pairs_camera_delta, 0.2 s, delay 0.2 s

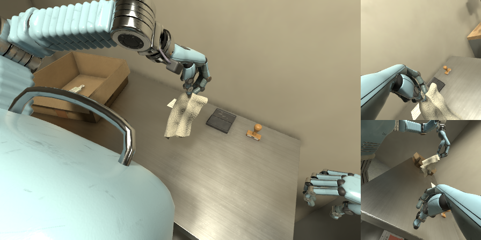R 378 228 449, -9 73 68, -75 -50 44, 36, tips 16 63 127, 25 116 128, 7 116 127, -11 117 123, -28 119 106. L 33 -87 488, -9 73 68, -71 43 -55, 0, tips 15 -80 126, 25 -92 127, 7 -94 127, -11 -90 122, -28 -93 106. Camera 1462, 9 -73 -68

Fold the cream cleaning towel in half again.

R: grip=-1 thumb thumb_x=+0 thumb_y=-1 thumb_z=+0 index index_x=+0 index_y=+0 index_z=+0 middle middle_x=+0 middle_y=+0 middle_z=+0 ring ring_x=+0 ring_y=+0 ring_z=+0 little little_x=+0 little_y=+0 little_z=+0 | L: position x=+0 y=+0 z=+0 thumb thumb_x=+1 thumb_y=-6 thumb_z=-2 index index_x=-1 index_y=+4 index_z=-1 middle middle_x=+0 middle_y=+2 middle_z=-1 ring ring_x=+0 ring_y=+0 ring_z=+0 little little_x=+0 little_y=+0 little_z=+0
